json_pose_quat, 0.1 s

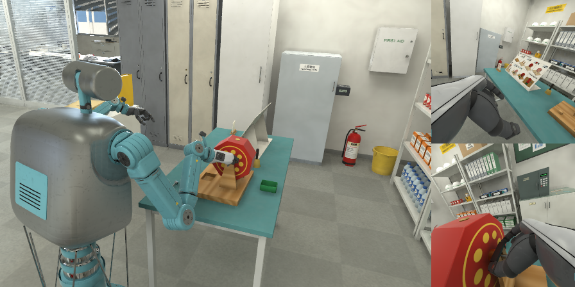R 572 -339 174, 81 16 -57, 20 -98 0, 30, tips 16 16 124, 16 77 126, 6 45 62. L 688 266 210, 0 -82 -57, -100 0 1, 41, tips 15 -8 125, 15 -85 126, 6 -44 74. Base. Camera -544 -915 756, 80 47 -37, 52 -85 4
{"right": {"position": [0.572, -0.339, 0.174], "rotation": [0.047, -0.881, -0.088, -0.463], "gripper": 0.030, "thumb": [0.016, 0.016, 0.124], "index": [0.016, 0.077, 0.126], "middle": [0.006, 0.045, 0.062]}, "left": {"position": [0.688, 0.266, 0.210], "rotation": [0.330, 0.630, -0.623, 0.325], "gripper": 0.041, "thumb": [0.015, -0.008, 0.125], "index": [0.015, -0.085, 0.126], "middle": [0.006, -0.044, 0.074]}, "base": [0.000, 0.000, 0.000]}

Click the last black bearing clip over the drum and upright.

{"right": {"position": [0.571, -0.340, 0.173], "rotation": [0.048, -0.881, -0.087, -0.462], "gripper": 0.031, "thumb": [0.016, 0.015, 0.124], "index": [0.016, 0.079, 0.126]}, "left": {"index": [0.015, -0.086, 0.126]}}
